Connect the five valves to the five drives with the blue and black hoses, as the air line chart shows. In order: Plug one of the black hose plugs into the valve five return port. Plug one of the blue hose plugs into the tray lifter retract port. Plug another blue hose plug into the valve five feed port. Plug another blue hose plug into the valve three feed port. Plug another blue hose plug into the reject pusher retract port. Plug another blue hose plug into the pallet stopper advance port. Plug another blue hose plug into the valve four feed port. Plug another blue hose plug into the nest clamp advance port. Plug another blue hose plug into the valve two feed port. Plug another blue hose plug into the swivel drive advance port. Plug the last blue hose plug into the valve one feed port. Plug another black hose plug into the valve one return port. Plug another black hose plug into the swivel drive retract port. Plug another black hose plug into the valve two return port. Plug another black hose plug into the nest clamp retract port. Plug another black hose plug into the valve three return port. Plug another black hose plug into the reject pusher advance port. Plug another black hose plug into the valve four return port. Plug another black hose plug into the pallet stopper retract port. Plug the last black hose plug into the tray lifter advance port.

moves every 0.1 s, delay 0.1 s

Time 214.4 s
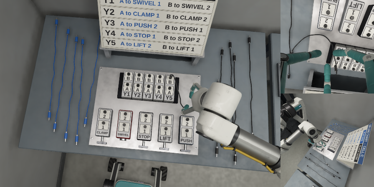C576 R547722296495598519409488539030t500478700i519510700m482511699e616672224

R500480498e499495496
R499472498e497490497
R498467499e496485499
R499466500e496482499
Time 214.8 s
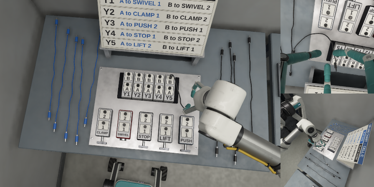C576 R547715296495598519409488539030t500478700i519510700m482511699e615671224

R499467500e497481498
R499469499e498481498
R498473499e498483498
R498476499e498485498
